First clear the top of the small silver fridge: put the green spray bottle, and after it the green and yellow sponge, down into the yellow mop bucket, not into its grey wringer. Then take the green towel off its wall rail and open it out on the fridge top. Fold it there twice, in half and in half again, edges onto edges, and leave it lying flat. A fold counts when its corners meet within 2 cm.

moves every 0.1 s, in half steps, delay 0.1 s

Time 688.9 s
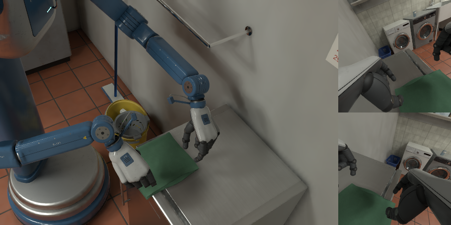C548 R491805437529594518554500416033t521529677i522604678m509562606r486557593l470556585e346762428 L535803465478597486445500584033t521471677i521395678m509438606r486443593l469445584e467736589

R497496502500498500500
R496496501500492500500t500498500i500502500
R493496497500482500500
R490498493500472500500
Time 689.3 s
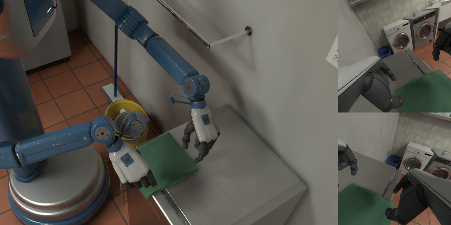C548 R491805437528594519555500416035t521528677i522605678m509562606r486557593l470556585e345761427 L535803465478597486445500584034t521472677i521395678m509438606r486443593l469445584e467735589

R489498491502464499500
R486498491502462499500
R486496491502460499500e489438424
R487496492502460499500e494434423
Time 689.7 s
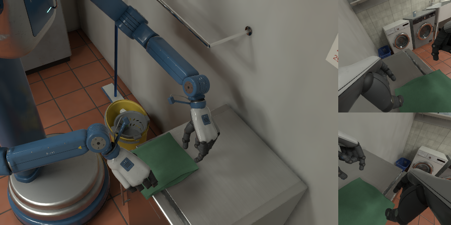C548 R489805435523594524573500432037t521526677i522607678m509562606r486557593l470556585e342753415 L535803465478597486445500584034t521472677i521395678m509438606r486443593l469445584e467735589

R487496492502460499500
R487498492502460499500
R487496492502460499500
R489496491502460499500
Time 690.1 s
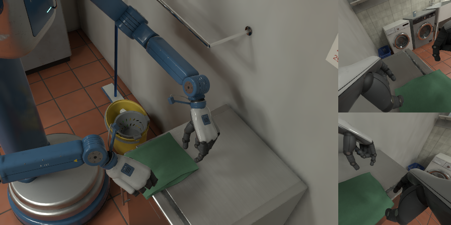C548 R486805434515594530589500455037t521526677i522607678m509562606r486557593l470556585e341740401 L535803465478597486445500584034t521472677i521395678m509438606r486443593l469445584e467735589

R487496492502460499500
R489496491503460498500
R487496492503460498500
R486500491502462496500
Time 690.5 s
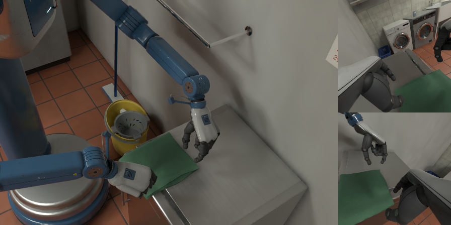C548 R484805432506594533598500482037t521526677i522607678m509562606r486557593l470556585e344727390 L535803465478597486445500584034t521472677i521395678m509438606r486443593l469445584e467735589

R484504492501462492500
R485508493502462486500
R484512492503464483500
R485516493503468480500
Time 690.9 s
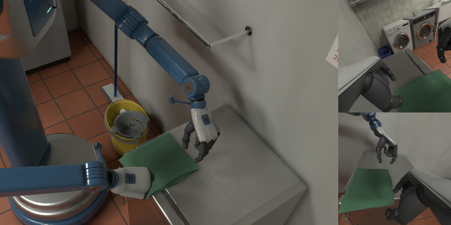C548 R481806430501594534599495510037t521526677i522607678m509562606r486557593l470556585e347718384 L535803465478597486445500584034t521472677i521395678m509438606r486443593l469445584e467735589

R485518493504470478500
R484520495504470478500
R484522495502468476500
R484524495504470475500
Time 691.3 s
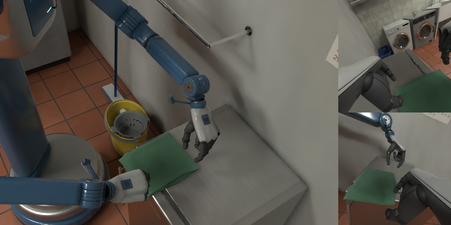C548 R478810428507593536593481532037t521526677i522607678m509562606r486557593l470556585e344722386 L535803465478597486445500584034t521472677i521395678m509438606r486443593l469445584e467736589

R485526496505474472500
R486526498507484468500
R486528498507492465500
R487530499509500464500
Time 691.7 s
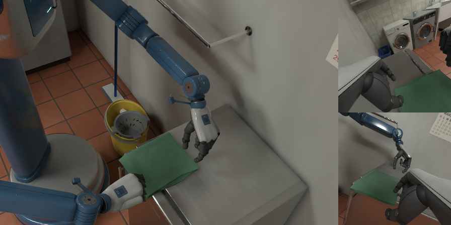C548 R477815427519590540580462547037t521526677i522607678m509562606r486557593l470556585e341734396 L535803465478597486445500584034t521472677i521395678m509438606r486443593l469445584e467735589

R488530501510504463500
R490530503510508463500
R491530501510510463500
R495530504511508465500
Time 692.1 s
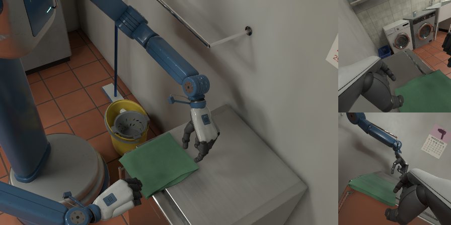C548 R476820426543579545567439542037t521526677i522607678m509562606r486557593l470556585e335750412 L535803465478597486445500584034t521472677i521395678m509438606r486443593l469445584e467735589

R503530508511508465500e535556576
R522530521510506473500
R541530532507504483500
R547522535505500489500
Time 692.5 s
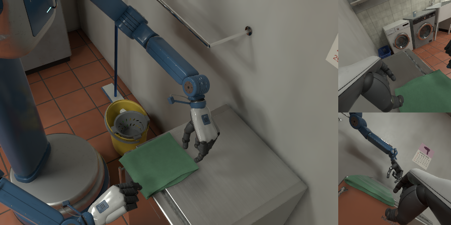C548 R478825427562562547553422533037t521526677i522607678m509562606r486557593l470556585e339761428 L535803465478597486445500584034t521472677i521395678m509438606r486443593l469445584e467735589

R541516530503500493500
R523506518
R507502510
hold
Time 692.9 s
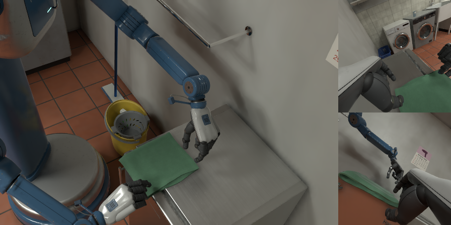C548 R486829433566557549548418531037t521526677i522607678m509562606r486557593l470556585e350765434 L535803465478597486445500584034t521472677i521395678m509438606r486443593l469445584e467735589

hold
hold
R500496503
hold
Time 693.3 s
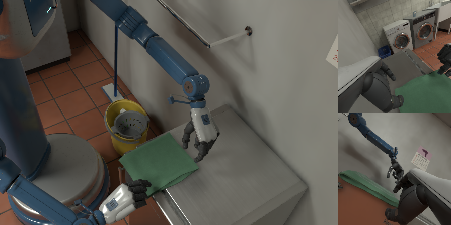C548 R486829433566557549548418531037t521526677i522607678m509562606r486557593l470556585e349765434 L535803465478597486445500584034t521472677i521395678m509438606r486443593l469445584e467735589

L497498500
L493498497496502498500e504494495
L491500494492502496500
L490504493491502494500
